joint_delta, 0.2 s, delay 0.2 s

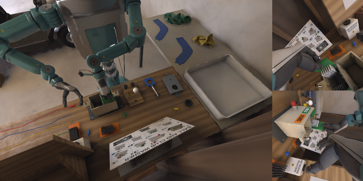R joints 88 81 -119 125 -35 -23 51, 475 -306 194, 80 -20 -57, 34 93 15, 80, tips 15 -1 125, 21 94 126, 4 94 126. L joints 84 -10 -91 72 42 -87 89, 511 -113 199, 1 2 -100, -100 -9 -2, 0, tips 15 -40 125, 22 -53 126, 4 -55 125. Torso joints 367. Base. Camera 902 -98 863, -47 21 -86, 40 92 0

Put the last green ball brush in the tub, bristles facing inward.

R500500500500500500500501t500501500i500499500m500500500 L454494474469463539510500t507464481i497524487m501511494 B500500500
